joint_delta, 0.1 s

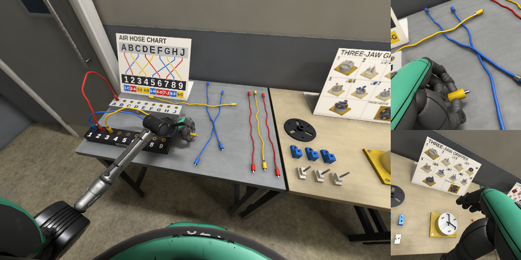R joints 71 114 -26 112 -85 95 -145, 296 -501 492, 1 0 -100, 86 -51 1, 96, tips 15 -12 123, 21 106 124, 4 106 125, -13 107 122, -28 104 102. L joints 15 22 -28 103 29 -59 31, 483 51 26, -5 -40 -91, -99 13 0, 1, tips 18 -35 106, 18 -57 107, 6 -43 67, -10 -40 59, -21 -41 54. Torso joints 320. Base. Head 5 48. Camera 101 7 550, 62 6 -78, 8 -100 0

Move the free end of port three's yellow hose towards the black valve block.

R499499500499499500500500 L470519503494561544455499t503479487i505521486m500500498r500499498l500500499 E500500
